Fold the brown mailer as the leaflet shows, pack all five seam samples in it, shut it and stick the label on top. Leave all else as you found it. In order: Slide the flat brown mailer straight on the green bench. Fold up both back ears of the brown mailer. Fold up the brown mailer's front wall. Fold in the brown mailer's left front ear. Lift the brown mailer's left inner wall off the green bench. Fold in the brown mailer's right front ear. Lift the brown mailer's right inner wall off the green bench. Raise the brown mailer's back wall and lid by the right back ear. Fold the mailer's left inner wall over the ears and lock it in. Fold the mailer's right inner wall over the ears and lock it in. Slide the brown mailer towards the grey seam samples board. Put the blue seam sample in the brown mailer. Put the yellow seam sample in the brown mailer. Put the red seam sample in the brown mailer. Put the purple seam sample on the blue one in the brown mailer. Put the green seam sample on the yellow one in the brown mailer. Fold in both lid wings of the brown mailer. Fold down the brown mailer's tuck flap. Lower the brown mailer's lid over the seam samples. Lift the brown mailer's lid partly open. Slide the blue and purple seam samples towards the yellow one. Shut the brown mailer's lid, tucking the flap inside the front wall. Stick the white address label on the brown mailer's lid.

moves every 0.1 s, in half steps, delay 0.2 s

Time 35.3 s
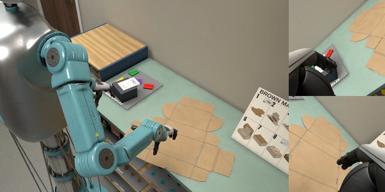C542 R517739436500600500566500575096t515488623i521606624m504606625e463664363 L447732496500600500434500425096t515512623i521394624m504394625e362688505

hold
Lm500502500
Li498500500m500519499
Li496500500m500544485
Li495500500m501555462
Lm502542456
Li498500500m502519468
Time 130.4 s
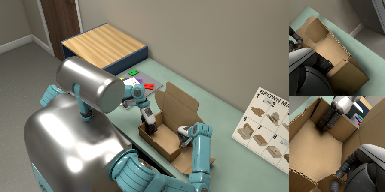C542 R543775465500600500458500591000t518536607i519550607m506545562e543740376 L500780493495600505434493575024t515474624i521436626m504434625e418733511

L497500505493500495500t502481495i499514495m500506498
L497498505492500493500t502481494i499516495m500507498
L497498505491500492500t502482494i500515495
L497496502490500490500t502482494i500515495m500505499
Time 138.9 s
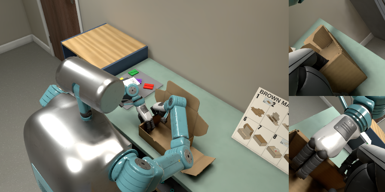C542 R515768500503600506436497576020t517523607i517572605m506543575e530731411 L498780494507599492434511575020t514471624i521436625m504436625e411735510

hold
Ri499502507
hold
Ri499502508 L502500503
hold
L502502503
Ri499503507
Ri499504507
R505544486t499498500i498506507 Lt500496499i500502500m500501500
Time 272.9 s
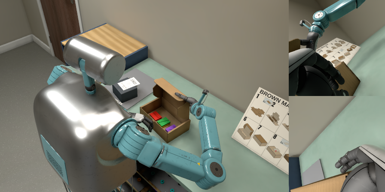C542 R542734506429504570549574545082t515498624i521595625m504595625e555722389 L500772483560579487423562517012t516466624i521440625m504439625e406729547

hold
R498506497504502495500t499503500i500496500m500497500 L504512512500504500500
R494510495507506487500t499500500i500491500m500492500 L507524525500508500500
R492510493511506484500t500499500i500487500m500488500 L506530531500510500500
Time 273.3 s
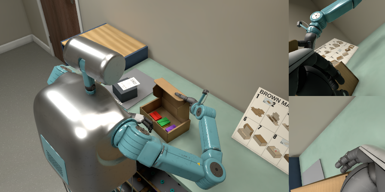C542 R542734506429504570550573546082t515498625i521594625m504595625e555722388 L500773484560579486423561518012t516466624i521440625m504439625e406729547

R492510493511506484500i500487500m500488500 L506528528500510500500
R492508493511506484500i500488500m500488500 L510516520500508500500
R492510493512506486500t499518502i500495500m500499500 L513506513
R495510496512504486500t499534501i500490499m500498499 L509500508
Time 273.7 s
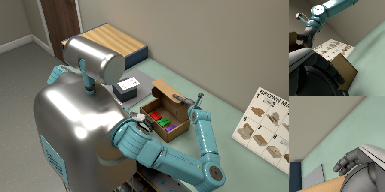C542 R540735504433507574560563549072t517493624i521579625m504582626e554723384 L502778490559579482425561524012t516466624i521440625m504439625e403729547

R496510498510502487500t500545497i499484497m500495498 L504500505
R497512500509502485500t498534497m500492498
R497514500509502485500t498528493i500485496m500481496
R499512498509500488500t500527491i500480495m500477497
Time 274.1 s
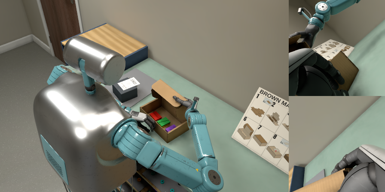C542 R539735504435507576567552552038t517521626i520567624m504581625e552726382 L503778491559579482425561524012t516466624i521440625m504439625e404729547

R499512498509500488500t500518494i500486497m500481498
R499512498509500485500t499511497i500494499m500486499
R498510497509500485500t499508498i499499500m500491498
R498512497510500487500t498507499i500502501m500493499
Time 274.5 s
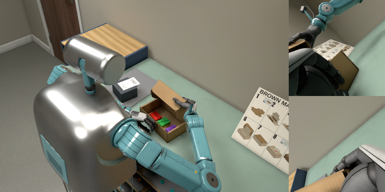C542 R539736503436508577572541556033t517518625i521560623m504572626e550728380 L503778491559579482425561524012t516466624i521440625m504440625e404729547

R499512498509500488500t497505499i500504501m500495499
R502510499504500492500t496504499i500504501m500496499
R502508499502500496500t495503499m500497499
hold
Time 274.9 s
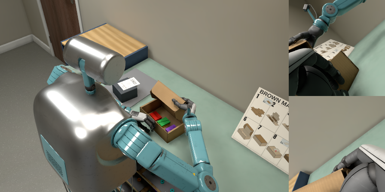C542 R538737503437508577575531558036t519515625i521563625m504570626e548730379 L503778491559579482425561524012t516466624i521440625m504440625e404729547

Rt495503500i500502501
R502508499498500497500m500498500
R492512493499498486500t496503500
R485514487500496470500t496503500
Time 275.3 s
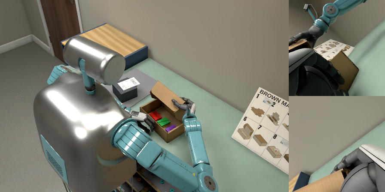C542 R538737503437508577575530558039t519514625i521566626m504570626e548731379 L503778491559579482425561524012t516466624i521440625m504440625e404729547

R479518483502496463500
R479520483503498462500
R479524483506498462500
R479526483506500462500
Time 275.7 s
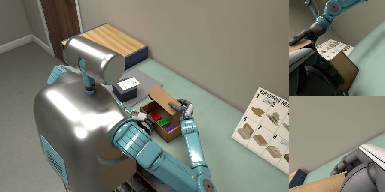C542 R534740500439522576579510561040t519513625i521566626m504569626e545733376 L503778491559579482425561524012t516466624i521440625m504440625e404729547

R479528483506502462500
R481530485506502462500
R481530485508502461500
R482530486506504462500t496504499
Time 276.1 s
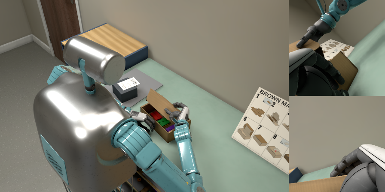C542 R529745496446533578578486560040t519513625i521566626m505570626e538739372 L503778491559579482425561524012t516466624i521440625m504440625e404729547

R483530488506506462500
R484532489506508462500i500501500
R484534489506508462500
R485534491507508464500
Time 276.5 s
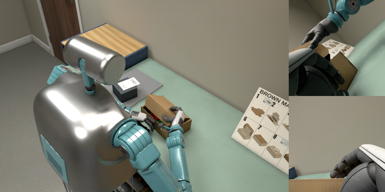C542 R526751493460542581573461556041t517513624i521566626m504572626e526747369 L503778491559579482425561524012t516466624i521440625m504440625e404729547

R487534493507510464500
R487540493504510466500
R492536496500506480500
R496530498497504492500
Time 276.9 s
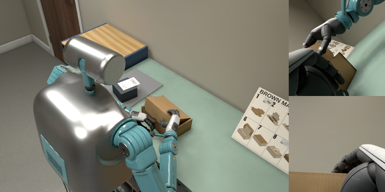C542 R523755492477544587563439548045t519515624i521572626m505579628e511753367 L503778491559579482425561524012t516466624i521440625m504440625e404729547

hold
Ri499491498
R501524502t496505500i499489498m499486497
R501516502t497513499i499484497m499483496
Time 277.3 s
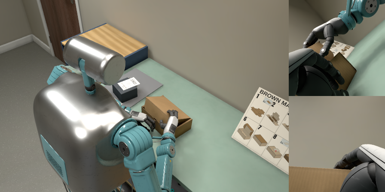C542 R523755491480544587562436547047t520516624i522575627m505581628e508754367 L503778491559579482425561524012t516466624i521440625m504440625e404729547

R501510502t498525495i499477494m499480494
R502504503t499534491i499471491m500476493
R502488503t500527492i499486495m500486495
R504492502t500514496i499495499m500490498
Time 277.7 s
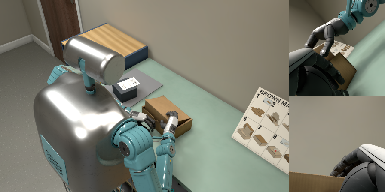C542 R523756492480546586562438548021t518527623i521558623m504569625e509754367 L503778491559579482425561524012t516466624i521440625m504440625e404729547

Rt498500501
R502508503t497489504i500505503m500499501
R500516500t497488504i501505503
R499520498t498493502i501503502m500499501
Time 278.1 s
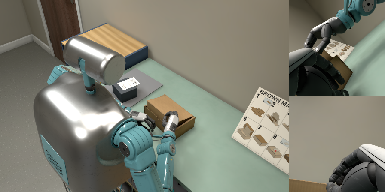C542 R524755492480546586562438548006t517536621i520554622m504561624e510754368 L503778491559579482425561524012t516466624i521440625m504440625e404729547

R497518500i500499501m500497501
R498512501t499496501i500511501m500508501
Rt500493501i500514501m500513501
R500502500t500494501
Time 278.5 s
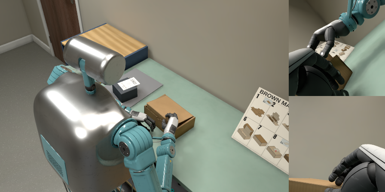C542 R524758492480546586562438548016t515529624i521558625m504562625e508755368 L503778491559579482425561524012t516466624i521440625m504440625e404729547

Rm500504500
R500500500t499500500i500501500m500498500 Lt500502500i500499500m500499500
R501498502495500506500t500495500i500505500m500502500 Lt500507500i500493500m500493500
R504496502487498515500t500490500i500510500m500509500 Lt500513500i500488500m500488500
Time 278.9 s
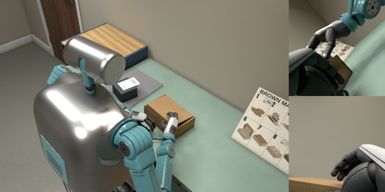C542 R524759492480546586562438548033t515523625i521571625m504572626e507755368 L503778491559579482425561524012t515467624i521439625m504439625e404729547

R506494501483498521500t500486500i500514500m500514500 L491478515498504507500t500517500i500484500m500484500
R506494501482498522500t500489500 L481450535493512518500i500487500m500487500
R506494501482498522500 L474430548492516522500
R506496501482496522500 L472426549491518525500e498370547
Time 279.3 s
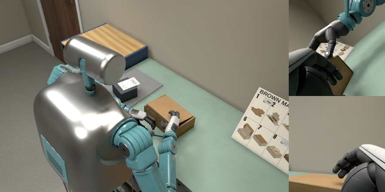C542 R524758492472552580569453555058t515511625i521584626m504584626e518751368 L501773494553582478422557526043t515482625i521424625m504424625e403721552

R506496501480496523500 L473432554492514526500e501366534
R507496502480498523500 L475438560494508528500e496372521
R505504504479498522500 L475450572498496527500
R506516508478500520500 L477464584504484528500
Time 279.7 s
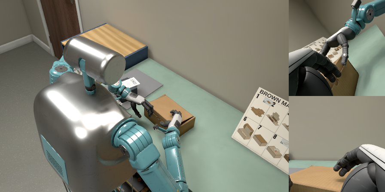C542 R525757492461557572574474561062t515509625i521585625m504585626e530745370 L494759505535588469416544531049t515485624i521421625m504421625e402694559

R503518508483500513500 L482476572504482522500
R501516504491500507500 L490486549504488515500
R498514504494500505500 L493492533503492510500
R498516504494500505500 L496492531503492510500
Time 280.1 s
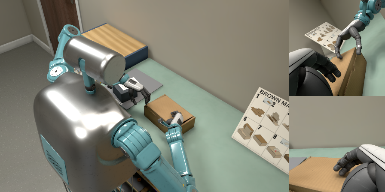C542 R526759493455561565576488564062t515509625i521585625m505585625e535742374 L490753519525593474407531522050t515485624i521421625m504421625e400676559

R495520504495500506500 L496492531503492510500
R495524504495498506500 L495492526502492509500
R494526505492498506500 L495494529503492508500e498478494
R494526505m497501502 L491490547505488514500e479490496
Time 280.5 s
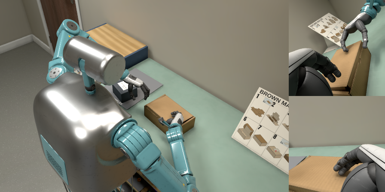C542 R526760493454561565576490564061t515509625i521585625m507585624e535742374 L488751525520595477404524517050t515485624i521421625m504421625e401669557

L486484569506482521500e466498496
Rm496502503 L483480592508474524500e456504496
Rm495502503 L484480593508472524500e465506497
L487484584507472522500e479508499
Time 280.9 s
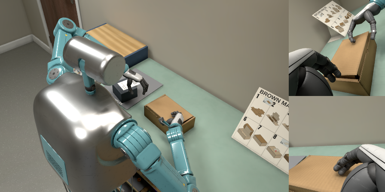C542 R526760493454561564577491564062t515508625i521585625m507585624e536742375 L485748538511598483401512506050t515485624i521421625m504421625e395669556

Rm494502504 L490486579506468521500e487508500
L492490572506466518500e493506501
Rm494502503 L494494568507466515500e497512502
Rm493502503 L496496564507466512500e505514504
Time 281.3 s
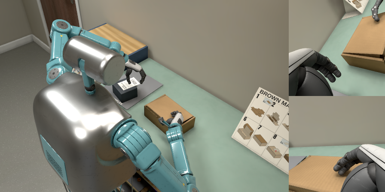C542 R526760493454561565576490564062t515508625i521585625m506585625e535742375 L482745555499599488401497483050t515485624i521421625m504421625e392671556

L495498562507466512500e505512504
Rm493502502 L497498561507466512500e509518505
Rm493502502 L498496562505466514500
Rm493502502 L498498552504472512500
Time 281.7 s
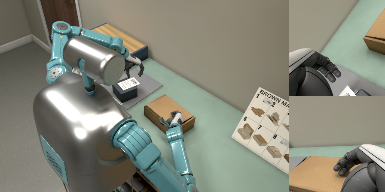C542 R525759493454561565576490564062t515508625i521585625m505585625e535742375 L480744568492599492410489458050t515485624i521421625m504421625e393674557

Rm493502502 L501500527504486505500
hold
Rm493503502
L501500502500500500500
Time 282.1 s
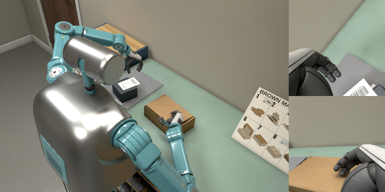C542 R525759494454561565576490564062t515508625i521585625m504585625e535742375 L480744575488599493416486447050t515485624i521421625m504421625e395673558

R497520502t500505500i500495500m498495501 L506502495495496496500
R497496502m500495500 L515506483486492485500
R498474501493500508500i500495500 L521508471480488478500
R502456496498502507500t500500499i500499500m500499499 L521508466478486474500
